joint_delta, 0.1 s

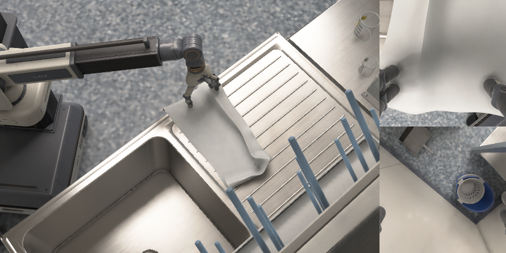R joints -18 109 225 0 -109 -72, 629 23 1023, 0 0 -100, 0 100 0, 126, tips 0 -75 146, 12 74 147, -12 74 147. L joints 97 99 239 9 -90 39, 5 856 918, 14 16 -98, 71 -71 -2, 95, tips 0 55 147, 12 -56 148, -12 -58 147. Torso joints 548. Camera 808 888 2418, -41 -4 -91, -9 100 0

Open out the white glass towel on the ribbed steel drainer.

L502498503503498498501t500501499i500501500m500500500
